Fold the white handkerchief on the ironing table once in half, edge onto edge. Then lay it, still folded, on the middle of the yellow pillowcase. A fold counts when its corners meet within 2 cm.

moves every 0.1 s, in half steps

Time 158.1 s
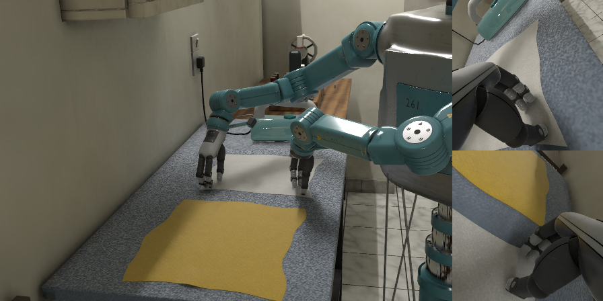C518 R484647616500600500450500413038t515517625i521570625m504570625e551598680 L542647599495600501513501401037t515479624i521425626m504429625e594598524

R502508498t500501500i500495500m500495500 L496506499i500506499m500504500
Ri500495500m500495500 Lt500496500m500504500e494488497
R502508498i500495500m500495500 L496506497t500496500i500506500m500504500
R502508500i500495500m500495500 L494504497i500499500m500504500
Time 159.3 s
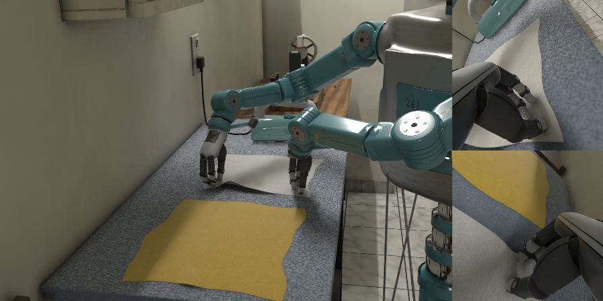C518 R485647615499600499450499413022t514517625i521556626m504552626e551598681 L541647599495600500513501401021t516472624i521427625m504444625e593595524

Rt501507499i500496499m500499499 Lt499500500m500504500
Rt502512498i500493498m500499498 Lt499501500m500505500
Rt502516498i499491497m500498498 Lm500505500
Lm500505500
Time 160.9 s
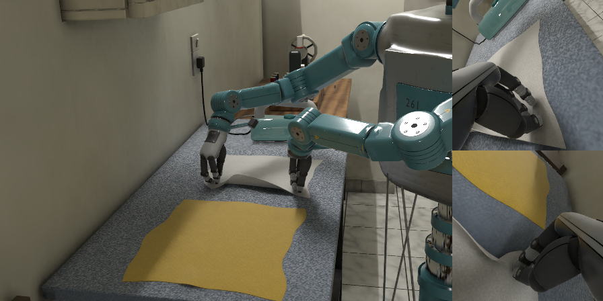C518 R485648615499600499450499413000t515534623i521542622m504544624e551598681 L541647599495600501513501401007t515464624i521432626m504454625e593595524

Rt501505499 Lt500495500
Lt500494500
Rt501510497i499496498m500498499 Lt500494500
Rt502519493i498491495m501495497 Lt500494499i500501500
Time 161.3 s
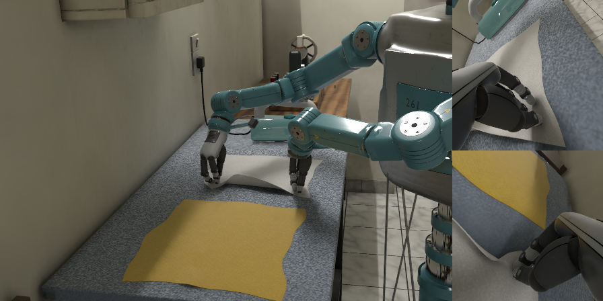C518 R485648615499600499450499413000t515535623i520541622m504544624e551598681 L541647599495600500513501401005t515461626i521430625m504453625e593595524

Rt503523491i498488493m501494496 Lt501488495i500507498m500504498
R500504500 Lt502479491i500514497m501507496
Ri498489494 L498504502t503474487i499518495m501509495
Li499514496
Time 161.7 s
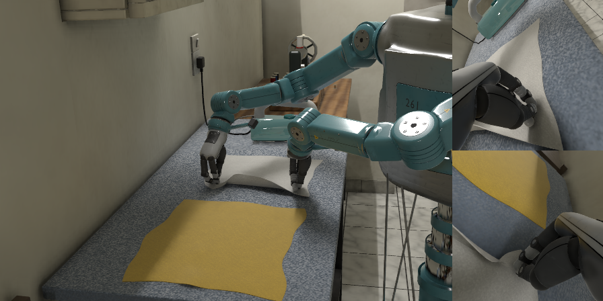C518 R485648615500600499450499413000t513540622i520541622m504543623e551598681 L540648599495600500513501401000t518447620i521437624m505458623e593595524

Lt501487493
R500502502 L500502500
hold
hold
R500498500 L498496500
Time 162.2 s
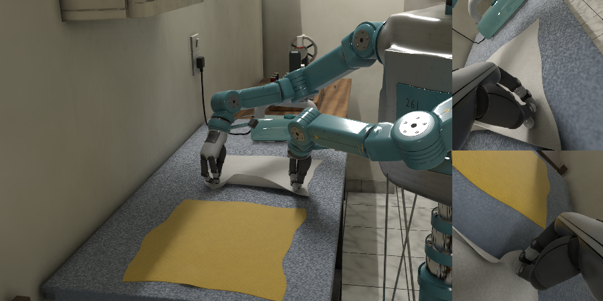C518 R485648615500600499450499413000t513540622i520541622m504543623e551598681 L541648599495600500513501401000t517445619i520437624m505460622e593595524

R500494500 L498490500e493486495
R500488500 L500484500
R500484498 L500484500e491482491
R500482498 L500482502
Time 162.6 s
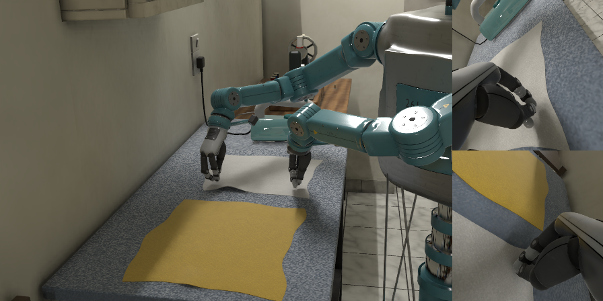C518 R485646615500600500450499413000t513540622i520541622m504543623e551597681 L540645599495600500513501401000t517445619i520438624m505461622e591592523

R500482500 L500484500
R500484502 L502486500m500498499
R500488500i499492495m500499497 L500488500
R500494500
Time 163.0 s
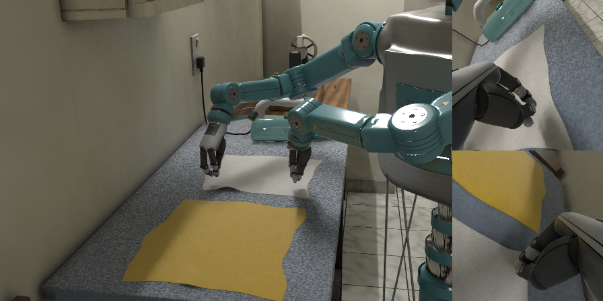C518 R485642615500600500450499413000t513540622i520541622m504544623e551596682 L541642599495600500513501401000t517445619i520437624m505459621e591591522

Lm500499500
R500500500m501497498 L500500500i500512496
hold
R498502500t504515494 L500502500t501489494
R494510499t504509497i500498498m500502500 L499512496t500497498i500508497m500494502
R489520495t502496502i501511502m500511502 L499522494t499514503i500502499m499486503
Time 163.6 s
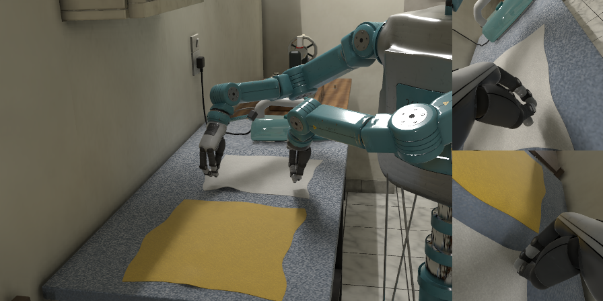C518 R484643615500600499450499413000t513542621i520544623m504547623e550596682 L540642599495600500513501401000t517445619i521437624m505457621e591591522

R488522498t502487503i501521503m500515502 L499524492t498525505i500498501m499482504
R492520499t501486503i501517502 L499522494t498523505i500496502m500486503
R496516501i500512501m500510501 L499516496t499516503m500488502
R498512500 L500512500
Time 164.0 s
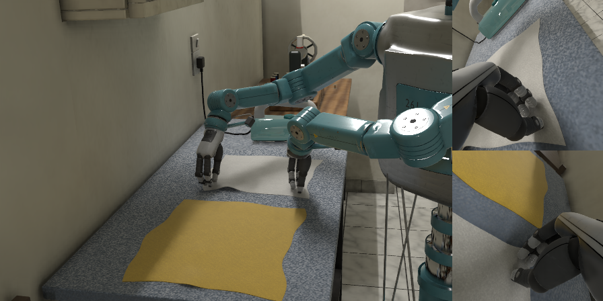C518 R483647615500600499450499413016t515530624i521563625m504561625e550599679 L540647598495600500513501401015t515468624i521435625m504440625e592593522

Lt500503500
R500504500 L500504500
R502506498m500501500 L503504496i500499500
R505506493 L507504491
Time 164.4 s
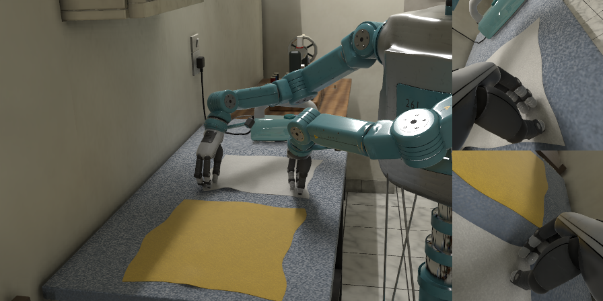C518 R482647615500600499450499413022t515528624i521566625m504565625e550599679 L540647598495600500513501401023t515472624i521434626m504434625e592594522

R507504489 L510504487
R510504487t502500500 L512504484
R512504482 L514504482
R512504482 L516504482i500503499
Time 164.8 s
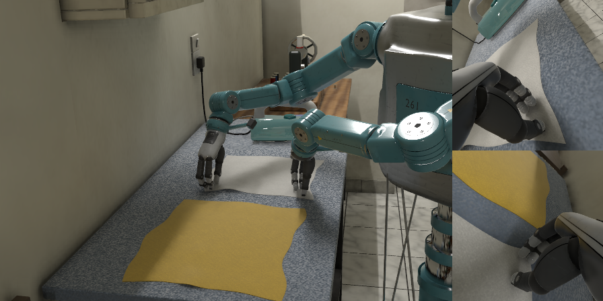C518 R484647613499600500450500413024t513527624i521566625m504566625e550599679 L542647595494600501513501401024t515472624i521432626m504434625e593595518

R514504482t504502500 L516504482
R514504480 L516504480
R515504478t504502500 L515504478i500503500
R515504478 L517504478
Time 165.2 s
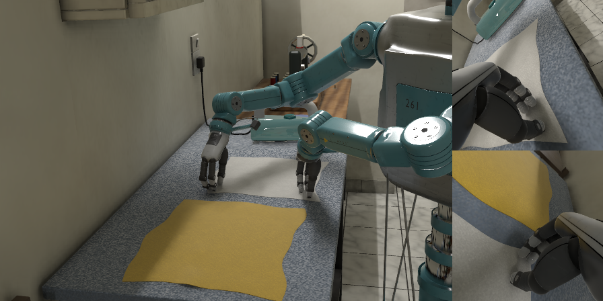C518 R486647609499600500450500413024t514527625i521566625m504566625e550601678 L545647592494600500513501401023t515472624i521433625m504434625e595595513

R514506480t504502499 L517504478
R514506482 L517506478i500504499e507496475
R514506482 L516506480
R514504482t503502500 L514504480
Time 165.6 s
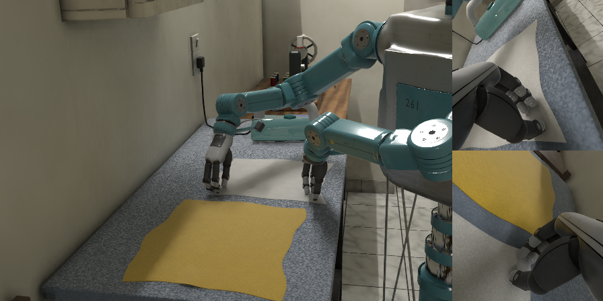C518 R489647605499600500450499413022t516528624i521565625m504566625e550602677 L549647587494600501513501401023t515472624i521434625m504434625e597595508

R514504484t501500500i500499500 L514504482
R512504484t499503499i500497499m500499499 L510504483
R510504485t499507498i500494498m500497499 L510504485
R506504487t500507499i500496499 L508504485
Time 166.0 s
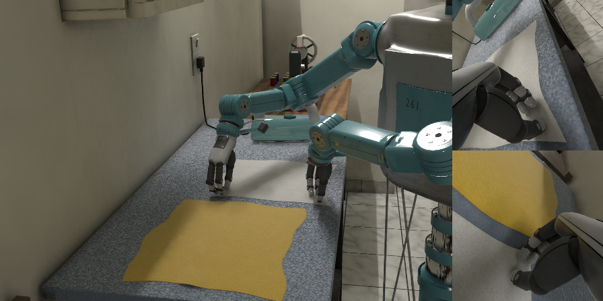C518 R491648602500600500450500413019t515530623i521562624m504565624e550603676 L551647584494600500513501401022t515472624i521435625m504434625e598596504

R503504492t501507499i500497500 L505504489
Ri500498500m500499500
Rt501502500i500499500 Lt500501500i501502500
Rt501500500
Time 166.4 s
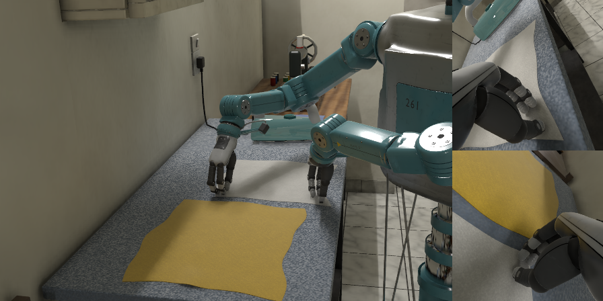C518 R491648601500600500450499413012t515534623i521560624m504563624e550603675 L552647583495600501513501401022t515472624i521435625m504434625e599596503

R502500500t500498501i500501501m500500501 L502502498t500504500i501499500m500497500
R502492500t500488503i500512503m500510503 L502492498t500509500i500492500m500492500
R502482500t500472503i500529503m500528503 L502482500t500513500i500484500m500487500
R503476504t500460500i500541499m500534502 L501478506500502500500t500516500i500481500m500485500
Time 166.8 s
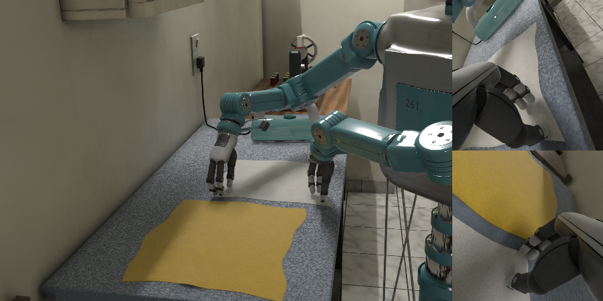C518 R492646601500600499450499413038t515521626i521574628m504575627e550602676 L552646583495600500513501401039t515480624i522427625m504426625e598595503

R501480510500496500500i500532497m500531498 L502482512500504500500t500517500i500482500m500483500
R502486518500494500500t500481496m500518497 L505486520500506502500t500518500i499483500m500482500
R503490526500492500500t500492498 L505490526500508502500t500518500i499484500m500482500
R504492534500490500500 L508494533500512502500t501516499i500489500m500484500
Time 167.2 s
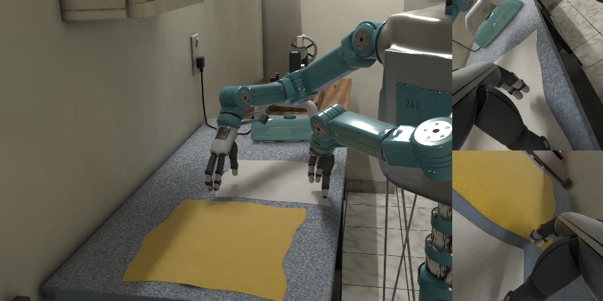C518 R493642605499600499455499411096t515488623i521604625m504606625e550599679 L553642588494600500507501400091t515506625i521399626m504401626e597593505

R505494538500490500500 L509494539501514504500i500493498
R505498542500488500500 L508496543501514504500t500504499i500496499
R506500544500486500500 L508498545501516504500
R506502546500486498500 L508500547500516502500
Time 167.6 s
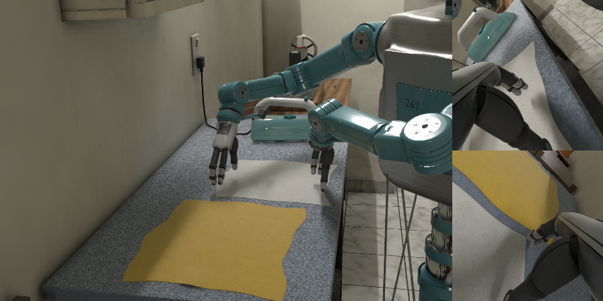C518 R493642613499600499462499408096t515488623i521604625m504606625e553594685 L554642596491600502497501400096t515512623i521395625m504394626e594593512

R506500548500488498500 L510502547502516502500
R506500546500488500500 L510502545503516504500
R505502542500488500500 L509500541501514504500
R505506538500490500500 L507502535501512504500
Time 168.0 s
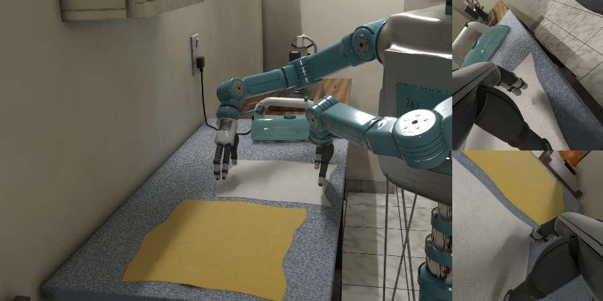C518 R495642624500600499472499404096t515488623i521604625m504606625e556590690 L556642607489599503485502401096t515512623i521394624m504394626e592593521

R504510532500492500500 L506508529500510502500
R503510522500494500500 L505510524500508502500
R502510514500494500500 L502512516
R501514508 L501514508
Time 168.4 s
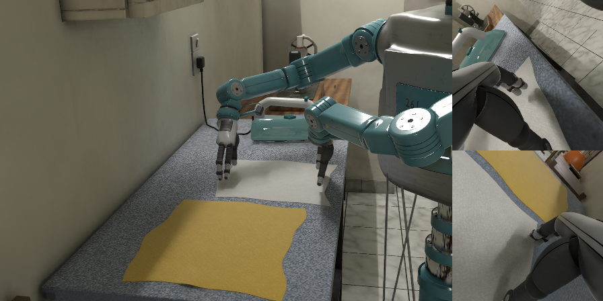C518 R495644628499600498476498403096t515488623i521604625m504606625e558590691 L557644611489599504480502402096t515512623i521394624m504394626e592594526

R500516502 L498516502500502500500
R500516500 L500516500
R498514500 L500514500
R498512500 L500512500
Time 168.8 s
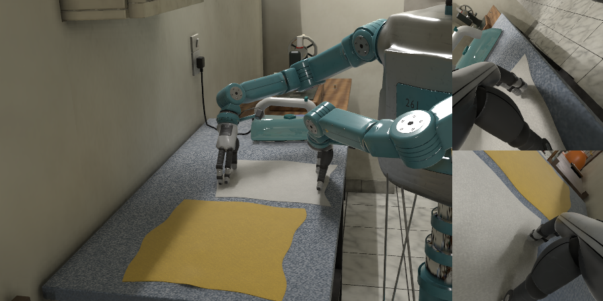C518 R495647628499600498476498403096t515488623i521604625m504606625e558592690 L557647611489599504479502402096t515512623i521394624m504394626e593596527

R500508500 L500508500
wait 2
Rt501500500
hold
Rt501503501i500497501m500497500 Lt501495501i500506501m500503499
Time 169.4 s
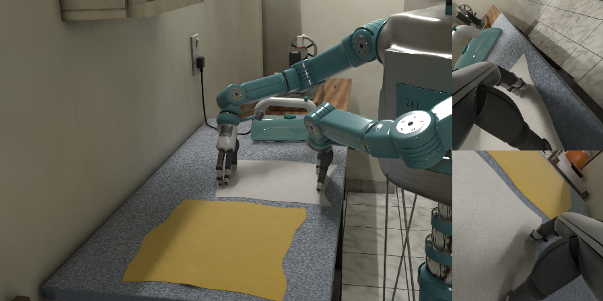C518 R495648628499600499476499403096t515488623i521604625m504606625e558592690 L557648611488599504479501402096t515513623i521395624m504394626e593596527

Rt500508501i500492500m500491500 Lt500490501i500512501m500508499
Rt500514501i500489500m500487500 Lt500486502i500514501m500511500
Rt500515501i500489499m500487500 Lt500486501i500506500m500512500
Rt501510502i500498501m500497501 L500504498i500506500m500506500
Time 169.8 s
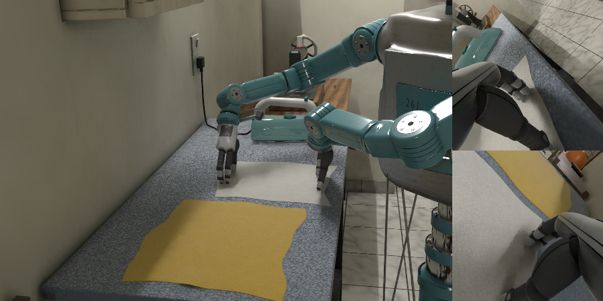C518 R495648628499600499476499403078t515499624i521591625m504593625e558592690 L557647611488599504479501402083t514504625i521407625m504407625e593596527

Rt501521501i500490501m500493500 Lt501500500m500505500
Rt502531499i500482500m500490500 L500504502502500500500t501493501i500509500m500504500
Rt502532497i500482499m500489499 Lt502479502i500517500m500509500
Ri500488498m500491499 Lt502469500i500521499m500511499
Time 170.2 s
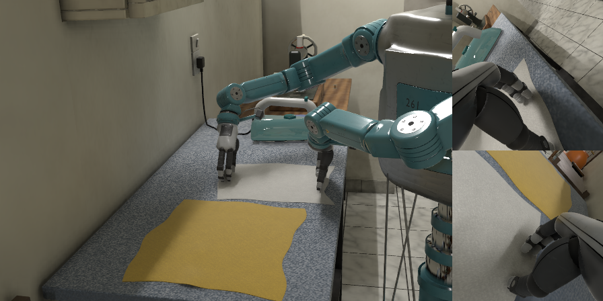C518 R495647629499600499476499403040t516524624i521574625m504583625e558591690 L557647611488599504479501402066t514498625i521419625m504415625e593596527

Rt500491500i500507500m500498500 Lt502471499i500517499m500509499
Rt499476501i500517500m500506501 Lt502480498m500507499
Rt499470500i500520500m500509501 Lt502490498m500506500
Rt499474498i500510499 Lt502493498i500506500m500510500
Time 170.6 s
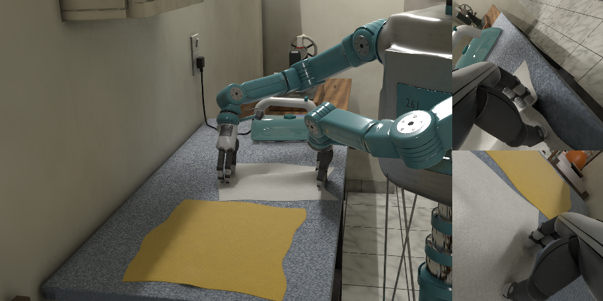C518 R495647628499600499476499403069t515505624i521592625m504588626e558592690 L557647611488599504479501402036t514480624i521432624m504425624e593596527

Rt499481498i500501500 Lt502497499i500504500
Rt500486498i500500501m500504500 Lt501499500
R500498502t500495500i500506501m500510500 L500506498m500503500
R500490500t501499501i500510500m500517499 Lm500502501
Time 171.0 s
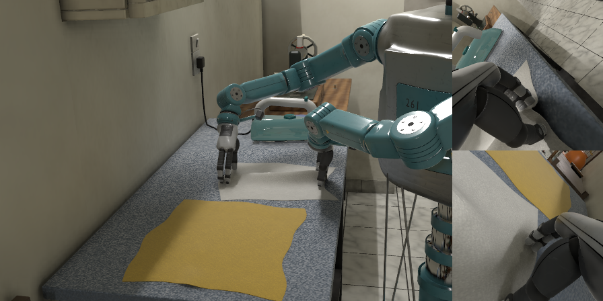C518 R495647628499600498476498403092t515489623i521596626m504596625e558592690 L557648612488599505479502402029t515477624i521435624m504432624e593596527

R499486496t500498500i500509499m500520499 Lt500502500i500501501
R499488492i500507498m500509500 Lm500501501
R500492484502498500500t500499500m500501501 Lm500501500
R501496478m500497500 Lm500502500
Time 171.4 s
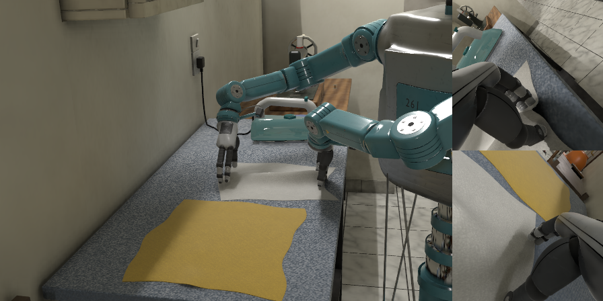C518 R495645626500600499477499403096t515487623i521605624m504608625e557591690 L557647612488599505479502402029t515479624i521436625m504433625e593596527

R501502476
R501508478500498500500 Lm500501500
R500510486
R501512496500500498500
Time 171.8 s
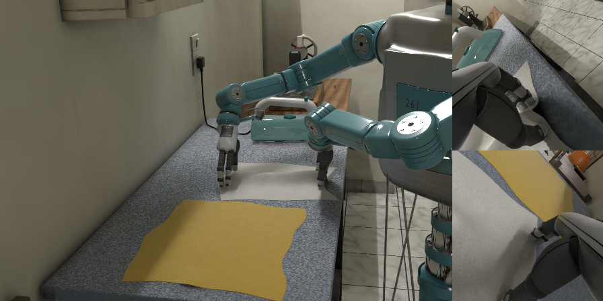C518 R496646622500600500478500402096t515488623i521605624m504607625e555592688 L557647612488599505479503402029t515479624i521436625m504434625e593596527

R500512502
R500510502
R500506500
R500506500
R500506500502500500500m500500501
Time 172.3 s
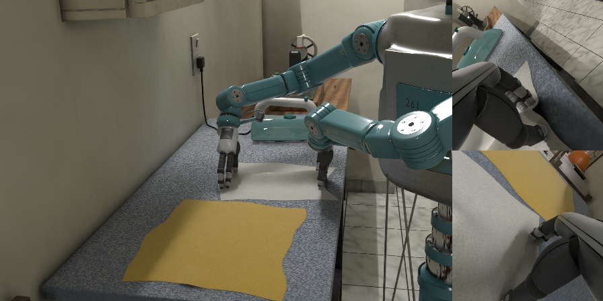C518 R496648623500600499478499403096t515488623i521605624m504607625e556593688 L557647612488599505479503402029t515479624i521436625m504434625e593596527

hold
Rm500500501
hold
Rt500501500i500497501m500499500
Rt500506501i500490501m500493500
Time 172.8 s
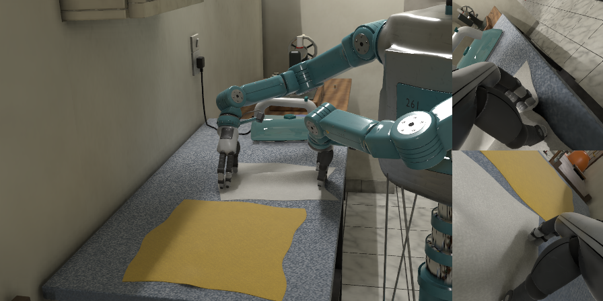C518 R496648622500600499478499403096t515488623i521603624m504606625e556593688 L557647612488599505479503402029t515479624i521436625m504434625e593596527

Rt500512501i500491501m500488500
R500506502t500510501i500493500m500487500
Rt500509501i500494500m500488500
Rt500508501m500494501
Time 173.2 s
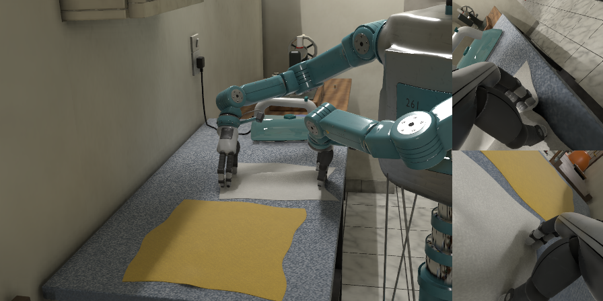C518 R496648622500600499478499402083t515497624i521593625m504596625e556593688 L557647612488599505479503402029t515479624i521436625m504434625e593596527

Rm500494501
Rt500510501i500494501m500496501
Rt501520500i500488500m500492500
Rt501528499i500483500m500489500
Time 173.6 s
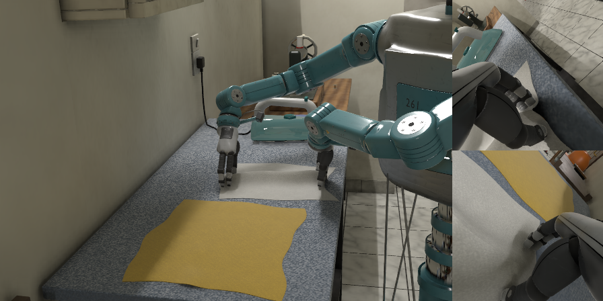C518 R496648622500600500478499402072t515503625i521586626m505595625e556593688 L557647612488599505479503402029t515479624i521436625m504434625e593596527

Ri500486499m500489499
Rt501520498i500489499m500489500
Rt501512498i500492499m500490500
Rt500507499i500496500
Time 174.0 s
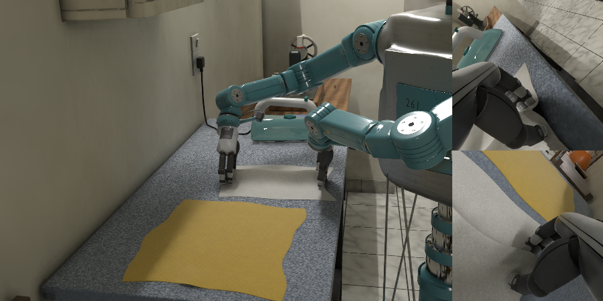C518 R496648622500600500478500402035t516525623i521570624m505581625e555593688 L557647612488599505479503402029t515479624i521436625m504434625e593596527

Rt500502500i500498500m500493500
Rt500499500
Rt500498500
Rm500496500
hold
Rt500497501i500502501
Rt499496501i500504501m500497500
Rt499495501i500505500
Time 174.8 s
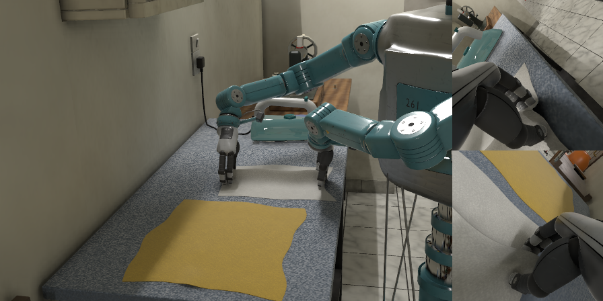C518 R496648622500600499478499402033t516524623i521569625m505576625e556593688 L557647612488599505479503402029t515479624i521436625m504434625e593596527

Ri500505500
Rt499494501i501505500m499498500
Rt499493501
Rt500499501i500498500m500497500 Lt500498500i500501500m500502500
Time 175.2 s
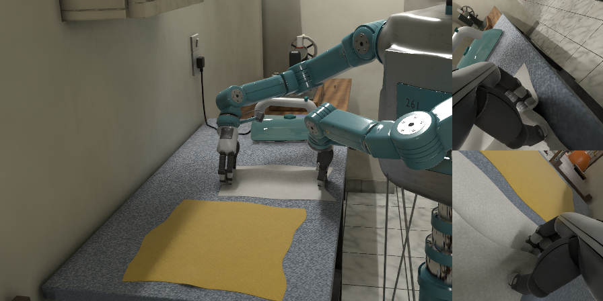C518 R496647622500600499478499402036t515524624i521574625m504575625e556593688 L557647612488599505479503402029t515479624i521436625m504434625e593596527

Rt500502500i500496500m500495500 Lt501490499i500507499m500504499
Lt502480496i500513496m500507498
Rt500503500i500496500m500495500 Lt502475493i500517494m500510497
Ri500496500m500495500 Lt502480493i500514495m500509497
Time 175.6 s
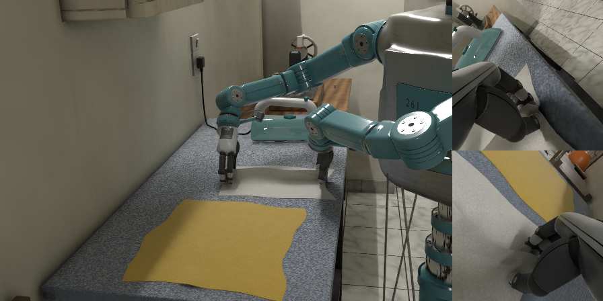C518 R496647622500600500478500402031t516525624i521570625m504571625e556593688 L557648611488599505479502402002t516462621i521447622m504443623e593596527

Rm500495500 Lt500493498i500506498m500505499
Rt500503500i500496500m500495500 Lt500491497i499508498m500503500
Rt500503500i500496500m500495500 Lt501487496i499511497m500505499
Rt500504500i500496500m500495500 Lt501484494i499513495m501507498
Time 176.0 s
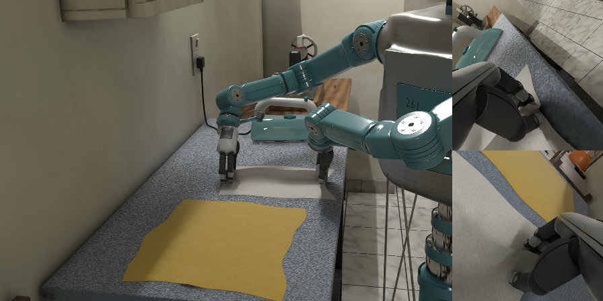C518 R496647622500600500478500402026t516525624i521566625m504568625e555593688 L557648611488599505479502402002t517463622i521447623m504445623e593596527

Ri500496500m500494500 Lt501482493i499514495m501507498
Rt499505500i500496500m500494500 Lt501481492i498515494m501507497
Rt499505500i500496501m500494500 Lm500507497
Rt499501499i500496500m500494499 Lt502479492i499516493m500507497
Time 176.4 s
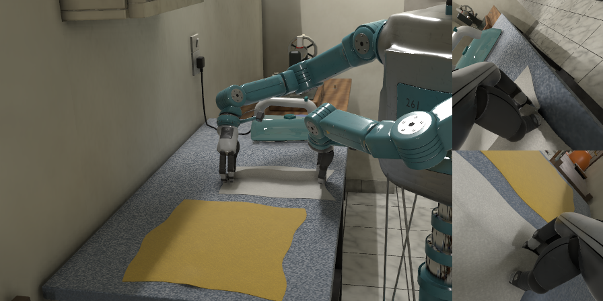C518 R496647623500600500478500403019t515527625i521561626m504561626e555593688 L557648611488599505479502402000t515463622i517448624m505447623e593596527

Ri500495500m500494500
Ri500493500m500494500 Lm500507497
Rt500501500i500498500m500495500 Lt500477491i495515493m500507497
Ri500500499m500494499 Li494514494
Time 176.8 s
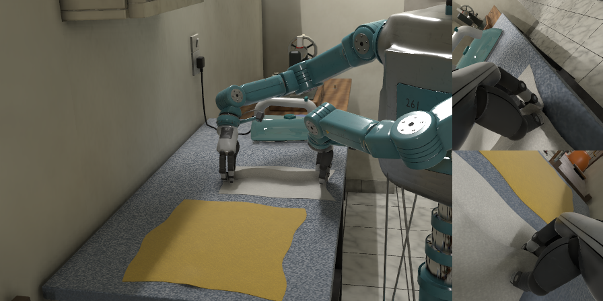C518 R496647622500600499478499403014t515527624i521558626m504554626e555593688 L557647611488599505479502402000t518464623i524450624m504448624e593596527

Rm500494500 Lm500507497
Rm500495500 Li498517493m501508497
Rt500502500i500498500m500499500 Lt503476490
Rt501510498i499493498m500498498 Li502518492
